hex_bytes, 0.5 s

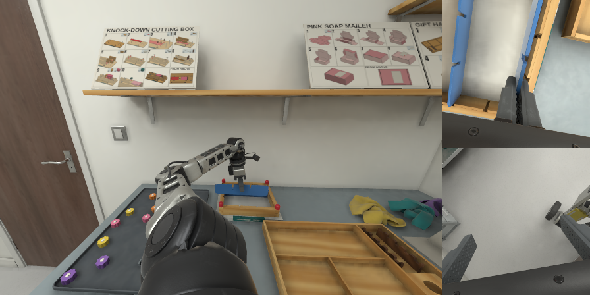R 279 197 -338, -26 88 -39, -84 0 55, 110. L 94 385 586, 16 99 -2, -6 -1 -100, 3. Base. Head 80 18. Camera 523, 0 31 95, 100 0 0

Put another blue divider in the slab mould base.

800800800800800800000928662A0D800800800FF5800800800800800
